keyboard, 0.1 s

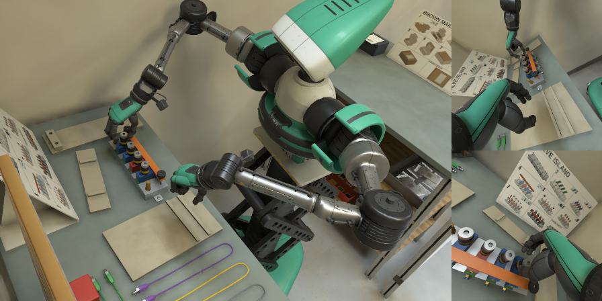R -190 848 907, 0 100 0, -85 0 -52, 29, tips 14 24 125, 24 67 126, 7 68 126, -10 42 63, -22 40 57. L 33 789 650, -2 100 0, 72 1 -69, 34, tips 15 -23 124, 23 -71 125, 6 -71 125, -10 -40 66, -21 -39 60. Base. Camera 1801, 11 68 72, 99 -16 0

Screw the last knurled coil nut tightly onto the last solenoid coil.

R> d1 w7 x2 thumb 0 1 -1
